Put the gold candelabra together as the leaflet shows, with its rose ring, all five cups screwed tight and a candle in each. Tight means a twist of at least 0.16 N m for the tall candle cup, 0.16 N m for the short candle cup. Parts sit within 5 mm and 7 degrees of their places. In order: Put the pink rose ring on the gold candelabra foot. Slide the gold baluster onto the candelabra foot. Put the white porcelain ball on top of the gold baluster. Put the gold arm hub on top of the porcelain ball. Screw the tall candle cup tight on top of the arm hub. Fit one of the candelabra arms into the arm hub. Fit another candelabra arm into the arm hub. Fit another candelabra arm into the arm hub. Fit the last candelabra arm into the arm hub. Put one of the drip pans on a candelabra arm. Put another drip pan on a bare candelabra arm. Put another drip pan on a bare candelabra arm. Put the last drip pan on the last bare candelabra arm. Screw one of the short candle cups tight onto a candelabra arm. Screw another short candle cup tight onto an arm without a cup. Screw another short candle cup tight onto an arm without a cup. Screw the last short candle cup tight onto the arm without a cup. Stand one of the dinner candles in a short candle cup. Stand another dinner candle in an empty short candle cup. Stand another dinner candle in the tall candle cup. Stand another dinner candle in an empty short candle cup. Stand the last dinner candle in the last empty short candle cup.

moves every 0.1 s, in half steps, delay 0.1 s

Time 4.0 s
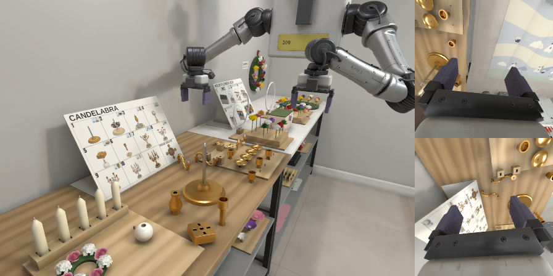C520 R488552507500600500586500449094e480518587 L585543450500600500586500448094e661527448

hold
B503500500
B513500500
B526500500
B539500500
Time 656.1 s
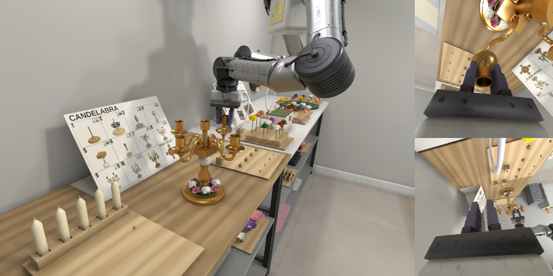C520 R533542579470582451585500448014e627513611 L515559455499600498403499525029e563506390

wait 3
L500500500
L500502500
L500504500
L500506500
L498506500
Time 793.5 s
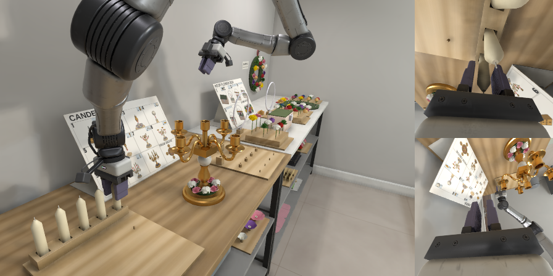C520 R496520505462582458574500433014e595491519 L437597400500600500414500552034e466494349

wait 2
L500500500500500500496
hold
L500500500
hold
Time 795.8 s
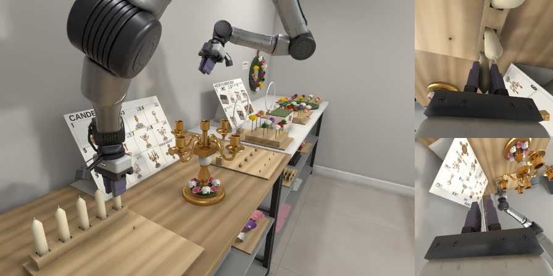C520 R496520505462582458574500433014e595491519 L437591400500600500414500552020e465491344

L498422498
L500418498
L504416503
L509416505
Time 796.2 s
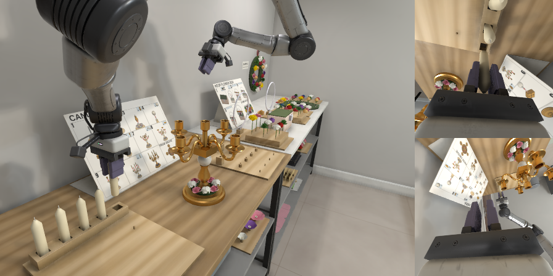C520 R496520505462582458574500433014e595491519 L437575400500600500414500552020e462484335

L513418508
L519420509
L523422509
L525422510
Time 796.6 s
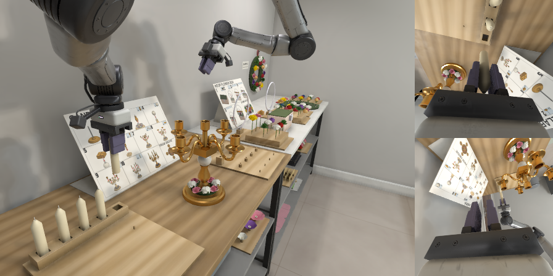C520 R496520505462582458574500433014e595491519 L440558402500600500414500552020e461478329

L527422512
L527422512
L528426514
L533434521
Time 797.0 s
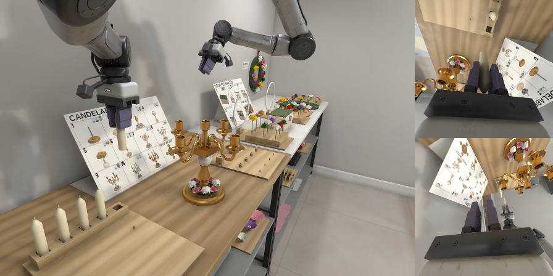C520 R496520505462582458574500433014e595491519 L445542404500600500414500552020e460474326

L542444532
L552462544
L559480551
L563492556
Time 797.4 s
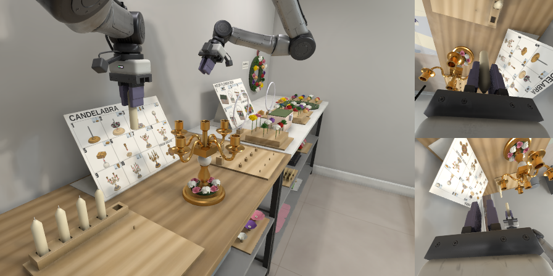C520 R496520505462582458574500433014e595491519 L454532411500600500414500552020e458477331

L564496558
L562496558498500500500
L563498556e501536565
L563498556
